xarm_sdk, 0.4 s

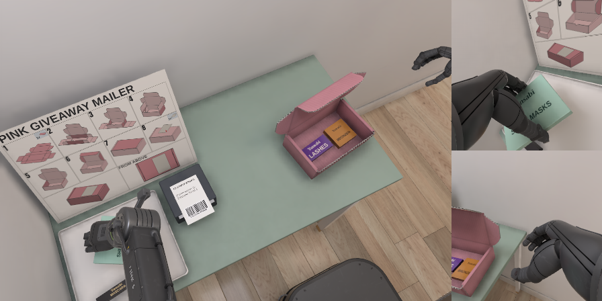R 555 -310 972, 4 62 -78, 100 5 8, 42, tips 13 12 105, 18 67 105, 3 67 105, -10 67 102, -23 69 92. L 528 580 908, 0 1 -100, -47 -88 -1, 76, tips 13 6 104, 18 -83 106, 3 -82 105, -10 -82 102, -24 -89 85. Base. Camera 270 408 1738, 37 -18 -91, -44 -90 0
right.set_servo_cartesian([554.6, -309.6, 972.0, 173.8, -38.0, 96.5])
right.set_gripper_position(443)
right.move_thumb(12.9, 12.1, 104.7)
right.move_index(18.0, 66.5, 105.0)
right.move_middle(3.0, 66.9, 105.2)
right.move_ring(-10.1, 67.5, 102.1)
right.move_little(-23.1, 69.1, 92.1)
left.set_servo_cartesian([527.7, 579.5, 907.7, -179.7, 0.3, -27.8])
left.set_gripper_position(804)
left.move_thumb(13.4, 6.2, 104.3)
left.move_index(17.9, -83.5, 106.1)
left.move_middle(3.5, -81.8, 105.4)
left.move_ring(-10.1, -81.7, 101.9)
left.move_little(-23.6, -88.8, 84.6)
base.move(0.0, 0.0, 0.0)

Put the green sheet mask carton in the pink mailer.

right.set_servo_cartesian([554.8, -309.7, 971.8, 173.8, -38.1, 96.5])
right.set_gripper_position(442)
right.move_middle(2.9, 67.6, 105.9)
right.move_ring(-10.1, 67.7, 102.1)
right.move_little(-23.1, 69.2, 92.1)
left.set_servo_cartesian([515.3, 466.5, 907.9, -180.1, 0.3, -36.8])
left.set_gripper_position(647)
left.move_thumb(12.6, -17.3, 106.4)
left.move_index(17.6, -75.7, 108.4)
left.move_middle(3.2, -73.1, 105.2)
left.move_ring(-10.3, -76.2, 102.8)
base.move(0.0, 0.1, 0.0)
